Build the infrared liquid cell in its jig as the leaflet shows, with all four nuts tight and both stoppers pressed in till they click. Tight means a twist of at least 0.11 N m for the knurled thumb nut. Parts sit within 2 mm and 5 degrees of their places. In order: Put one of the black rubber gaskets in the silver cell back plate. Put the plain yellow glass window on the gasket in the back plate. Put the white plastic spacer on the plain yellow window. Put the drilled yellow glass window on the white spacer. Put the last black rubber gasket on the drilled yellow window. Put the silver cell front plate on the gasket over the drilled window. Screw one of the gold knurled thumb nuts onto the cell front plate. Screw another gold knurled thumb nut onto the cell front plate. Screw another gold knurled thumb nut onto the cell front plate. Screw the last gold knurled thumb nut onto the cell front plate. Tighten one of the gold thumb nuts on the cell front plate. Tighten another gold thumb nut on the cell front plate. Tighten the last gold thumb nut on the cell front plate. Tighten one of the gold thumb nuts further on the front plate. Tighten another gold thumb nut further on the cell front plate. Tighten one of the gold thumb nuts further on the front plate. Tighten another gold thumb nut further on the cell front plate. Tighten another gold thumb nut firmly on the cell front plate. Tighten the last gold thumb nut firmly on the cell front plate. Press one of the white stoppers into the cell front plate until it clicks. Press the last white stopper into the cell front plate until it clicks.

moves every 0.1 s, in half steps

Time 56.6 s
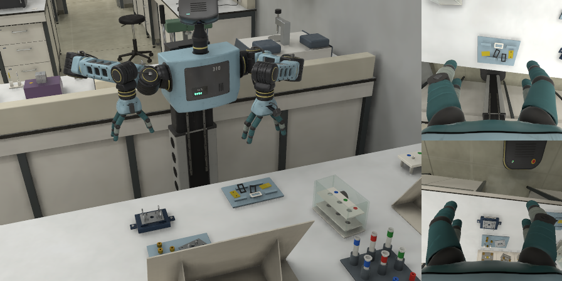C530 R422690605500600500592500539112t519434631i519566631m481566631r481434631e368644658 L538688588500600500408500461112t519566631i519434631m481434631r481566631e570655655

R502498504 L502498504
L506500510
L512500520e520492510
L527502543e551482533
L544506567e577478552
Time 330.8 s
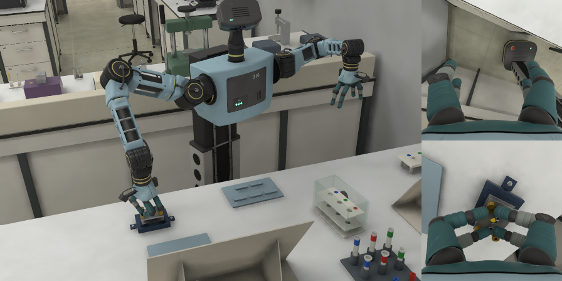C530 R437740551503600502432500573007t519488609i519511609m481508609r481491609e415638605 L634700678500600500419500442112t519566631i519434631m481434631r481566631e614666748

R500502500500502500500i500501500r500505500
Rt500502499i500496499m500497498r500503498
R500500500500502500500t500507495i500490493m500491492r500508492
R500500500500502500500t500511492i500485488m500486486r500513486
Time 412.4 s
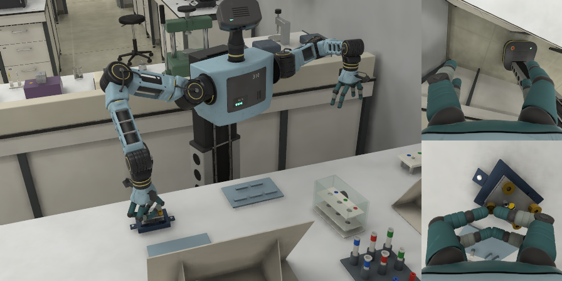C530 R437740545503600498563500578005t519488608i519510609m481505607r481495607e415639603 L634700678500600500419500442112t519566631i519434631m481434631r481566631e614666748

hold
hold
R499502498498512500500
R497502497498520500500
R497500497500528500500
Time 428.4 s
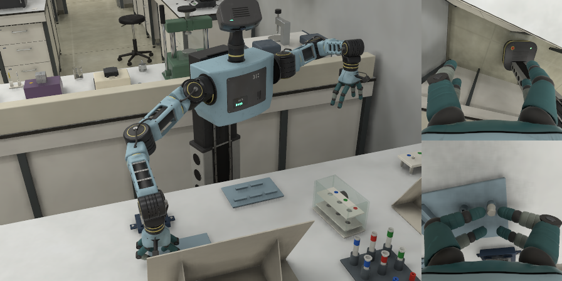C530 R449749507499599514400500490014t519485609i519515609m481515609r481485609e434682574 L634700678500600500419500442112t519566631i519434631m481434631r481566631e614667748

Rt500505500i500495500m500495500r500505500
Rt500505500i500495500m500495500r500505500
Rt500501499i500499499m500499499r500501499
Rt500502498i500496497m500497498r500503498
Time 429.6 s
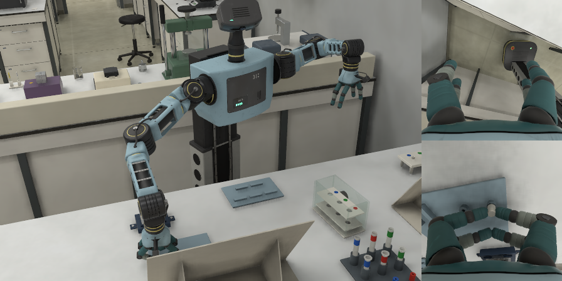C530 R449748507499599514400500490007t519489608i519511608m481506605r481494605e434682574 L634700678500600500419500442112t519566631i519434631m481434631r481566631e614667748

R497448512500494500500
R492430525500486500500
R480430553500464500500
R467440582500440500500
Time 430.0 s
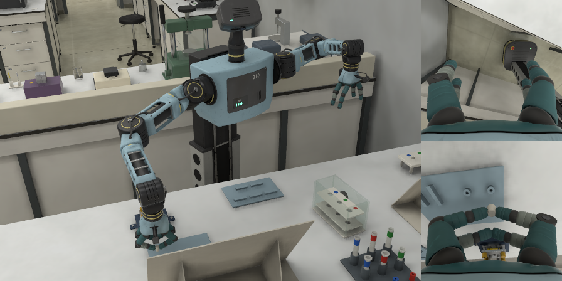C530 R448739511497599513402500480007t519489608i519511608m481506605r481494605e429677576 L634700678500600500419500442112t519566631i519434631m481434631r481566631e614667748

R458460601502416500500
R457476607502398500500e443378572
R458488601504390499500
R460494595504386499500
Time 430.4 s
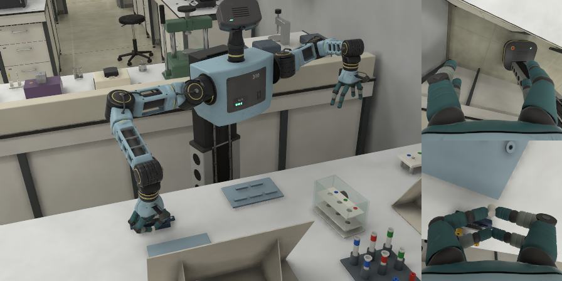C530 R441735527490599509427498432007t519489608i519511608m481506605r481494605e418658587 L634700678500600500419500442112t519566631i519434631m481434631r481566631e614667748

R461498589504386499500
R464498586504386499500
R466500586502386499500
R468500585502390499500
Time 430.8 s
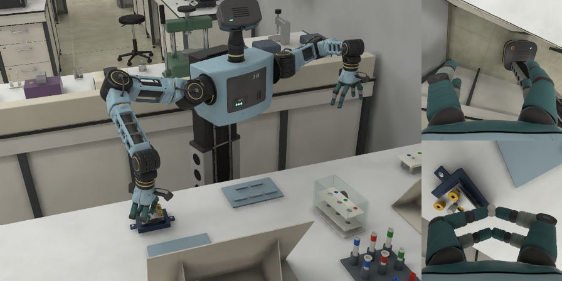C530 R435735540486599502480499402007t519489608i519511608m481506605r481494605e415644598 L634700678500600500419500442112t519566631i519434631m481434631r481566631e614667748

R474504580502406499500
R478506571502426500500
R484506554502452500500
R490506539502470500500
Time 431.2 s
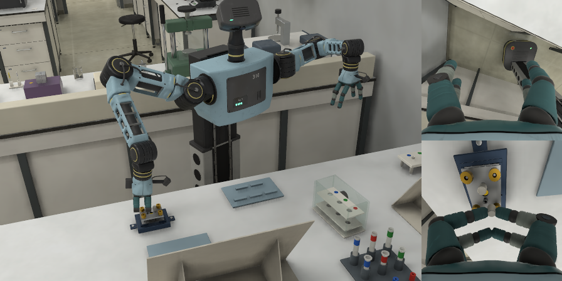C530 R432735550486599496520499402007t519489608i519511608m481506605r481494605e415636608 L634700678500600500419500442112t519566631i519434631m481434631r481566631e614667748

hold
hold
hold
hold
R498500501
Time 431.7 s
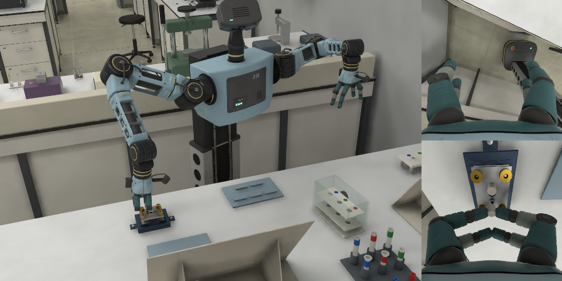C530 R431736552486599497524500403007t519489608i519511608m481506605r481494605e415635609 L634700678500600500419500442112t519566631i519434631m481434631r481566631e614667748

R498504501500500498500
R496508501
R496510499
R496512499
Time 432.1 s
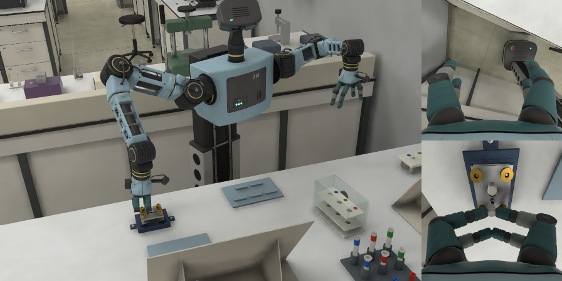C530 R431737552487599497524500403007t519489608i519511608m481506605r481494605e415636609 L634700678500600500419500442112t519566631i519434631m481434631r481566631e614667748

R498512500
R500512502e497510497
R500512502
R500512502
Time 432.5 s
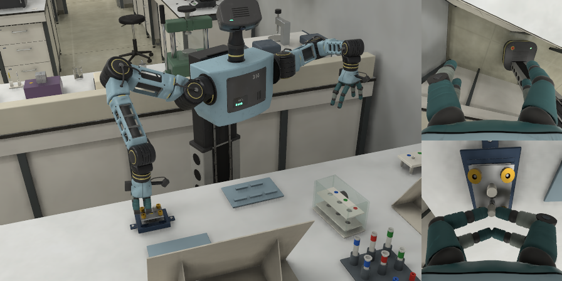C530 R431739552487599497524500403007t519489608i519511608m481506605r481494605e414637608 L634700678500600500419500442112t519566631i519434631m481434631r481566631e614667748

R500514502
R500514502
R500514502
R500512502
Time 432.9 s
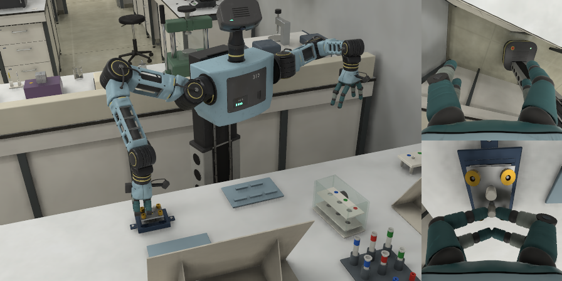C530 R431741551487599497524500403006t519489607i519511607m481506605r481494605e414638607 L634700678500600500419500442112t519566631i519434631m481434631r481566631e614667748

R500512502
R498498501
hold
Rt500503500m500498499r500502499
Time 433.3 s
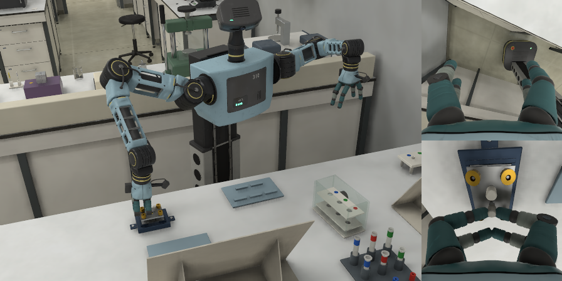C530 R431741551487599497524500403007t519489607i519512607m481506605r481494605e414638607 L634700678500600500419500442112t519566631i519434631m481434631r481566631e614667748

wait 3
Rt500502499i500496498m500499500r500501500
Rt500500499i500500499m500500499r500500499
Rt500498500i500502500m500502500r500498500
Rt500496500i500504500m500504500r500496500
Rt500494500i500506500m500508501r500492501
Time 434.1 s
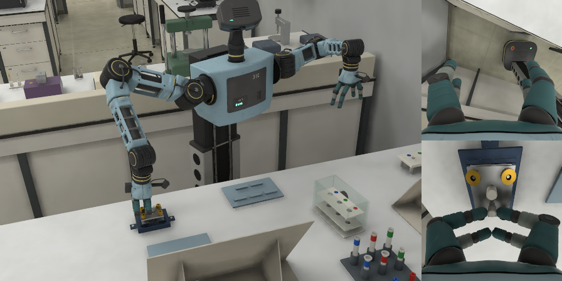C530 R431741552487599497524500403012t519486608i519514608m481509606r481491606e414638608 L634700678500600500419500442112t519566631i519434631m481434631r481566631e614667748

Rt500494500i500506500m500508502r500492502
Rt500497501i500506502m500507503r500493503
Ri500506502
Rm500503502
